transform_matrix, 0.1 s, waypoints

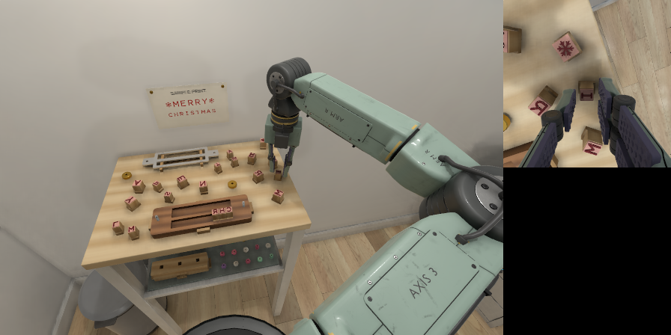R 674 -179 50, 0 0 -100, -37 -93 0, 25. Base. Camera 237 -16 476, 72 -14 -68, -19 -98 0
matrix: 0.929 -0.370 0.003 0.674 -0.370 -0.929 -0.005 -0.179 0.004 0.004 -1.000 0.050; gripper: 0.025
base: 0.000 0.000 0.000

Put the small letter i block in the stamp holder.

matrix: 0.929 -0.371 0.005 0.674 -0.371 -0.929 -0.002 -0.178 0.005 0.000 -1.000 0.042
base: 0.000 -0.001 0.001
